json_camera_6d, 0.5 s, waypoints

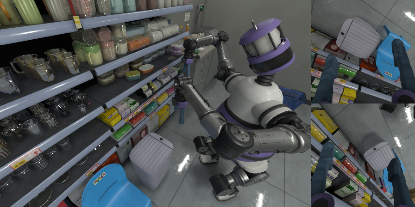R 236 -233 1038, 1 81 59, 9 59 -80, 100. L 133 65 776, 1 77 63, 14 63 -77, 100. Camera 1436, -1 -77 -63
{"right": {"position": [0.236, -0.233, 1.038], "rotation": [0.996, -0.060, 0.062, 0.085, 0.587, -0.805], "gripper": 0.100}, "left": {"position": [0.133, 0.065, 0.776], "rotation": [0.990, -0.095, 0.108, 0.144, 0.627, -0.765], "gripper": 0.100}}

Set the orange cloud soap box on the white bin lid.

{"right": {"position": [0.208, -0.213, 1.002], "rotation": [0.833, 0.149, -0.533, -0.542, 0.025, -0.840], "gripper": 0.100}, "left": {"position": [0.133, 0.065, 0.776], "rotation": [0.990, -0.095, 0.108, 0.144, 0.628, -0.765], "gripper": 0.100}}
